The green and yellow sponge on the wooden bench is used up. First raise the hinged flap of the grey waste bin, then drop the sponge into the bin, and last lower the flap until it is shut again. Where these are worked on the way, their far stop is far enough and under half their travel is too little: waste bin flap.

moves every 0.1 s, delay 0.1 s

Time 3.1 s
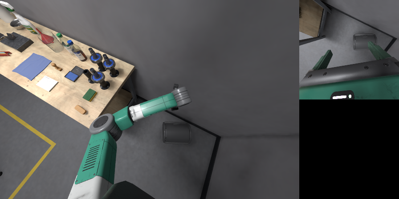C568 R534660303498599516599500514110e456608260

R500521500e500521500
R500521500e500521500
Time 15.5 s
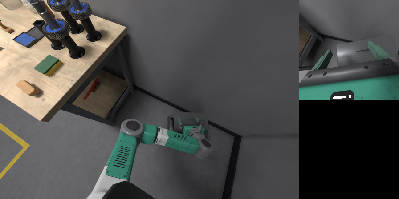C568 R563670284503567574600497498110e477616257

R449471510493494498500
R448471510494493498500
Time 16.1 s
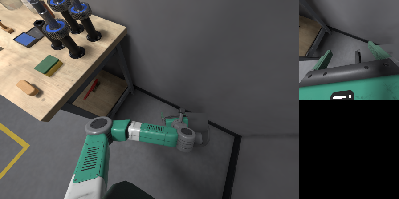C568 R532652289497576565599494511110e447608257

R447471511495491500500
R448472510496492500500
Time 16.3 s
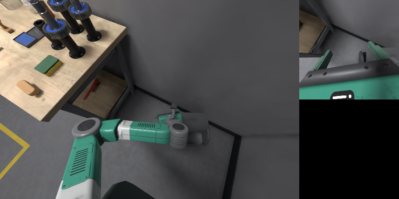C568 R522646291494578562598494517110e439605255

R447471510497491500500
R447471510497491501500
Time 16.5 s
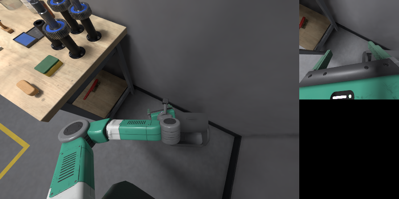C568 R512640293491580559597494523110e431602252

R448471510496491501500e469486481
R448471510496491501500e468477484
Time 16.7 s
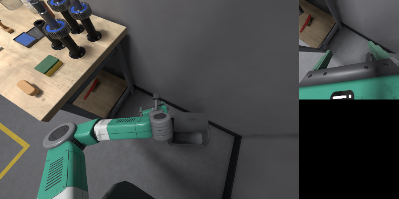C568 R501634295488581557596494529110e423598249

R448471509497490500500e464458489
R448472510498490500500e464447490
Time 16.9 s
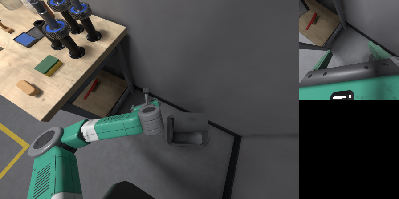C568 R490628297484583553594496534110e417595245

R448472510498490500500e467446486
R448472508497490500500e472458480
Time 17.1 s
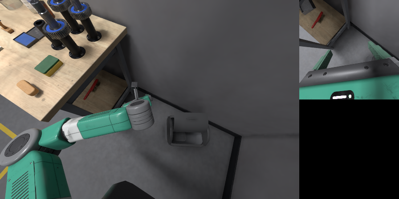C568 R480622299481584551591496541110e409584243

R448472508497490500500
R447472509498490501500
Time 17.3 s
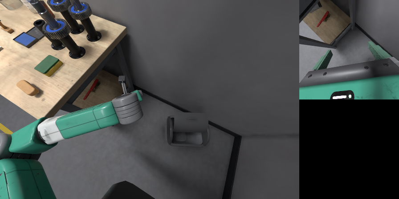C568 R469617301477585548588497547110e403574239

R447473509498490501500
R447473509499490501500
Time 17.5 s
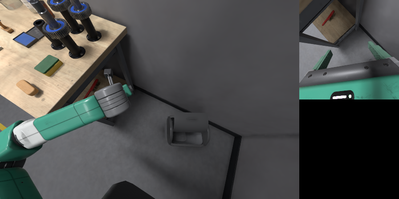C568 R459611303474585545585498553110e399570234

R447474509500490501500
R446474509501489502500
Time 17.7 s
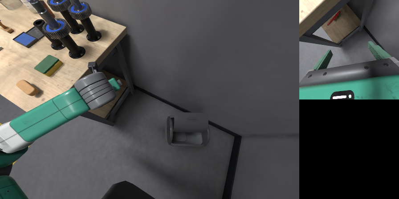C568 R448605305470586542581499559110e396567229

R446475509501489503500
R446475510502489504500
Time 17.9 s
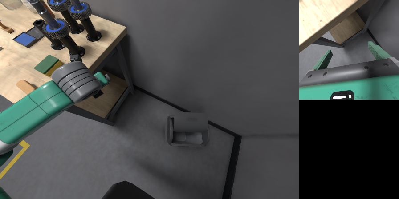C568 R437600307467585540576499565110e394564225

R445475511502489504500
R445476511503489503500
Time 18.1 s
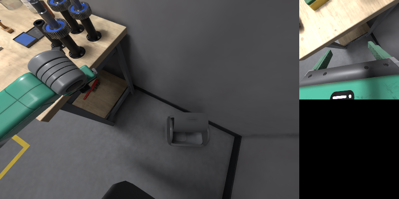C568 R426595309462584538571500570110e392561222

R445478513503489503500
R447480514503491503500e498486495
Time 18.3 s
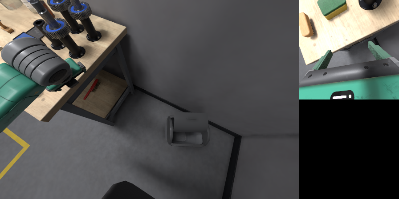C568 R415590311457583536565500576110e392558220

R451483516502493503500e499485499
R459487516502495502500
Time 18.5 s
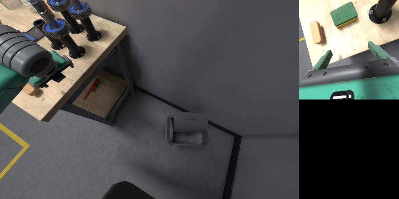C568 R404586314453581535560500580110e391556219

R467493517
R476497517501499501500
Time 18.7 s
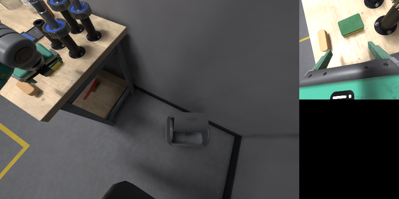C568 R395583317451581533557500582110e391553219

R483500515
R490502511
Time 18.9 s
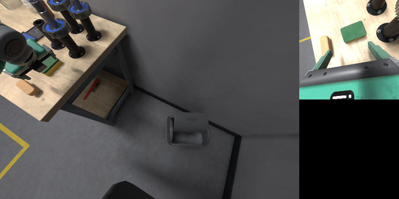C568 R389582320451580533556500583110e392553220

hold
hold
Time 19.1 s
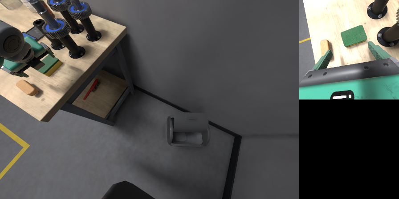C568 R387582323450580533556500583110e392553222

hold
hold
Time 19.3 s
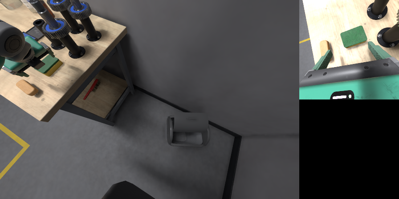C568 R387583323450580534556500583110e392553222

R494502510500498500500
R487506520500496500500
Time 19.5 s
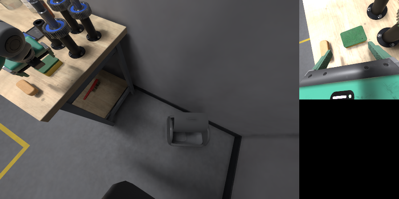C568 R387583323450580534556500583110e392553222

R482515526500496500500
R482523524500497500500
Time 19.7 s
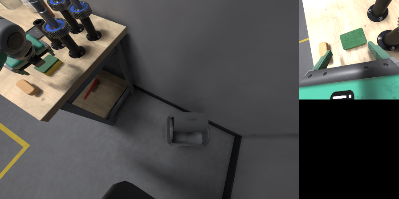C568 R384584327449580532554500584110e393553226

R485529517500498500500
R490528511
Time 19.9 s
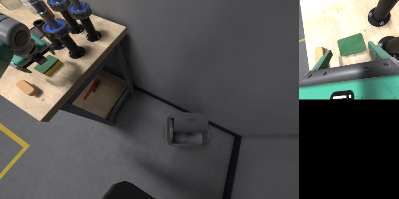C568 R381588332449580531552500586110e395555230

R494522505
R497517502
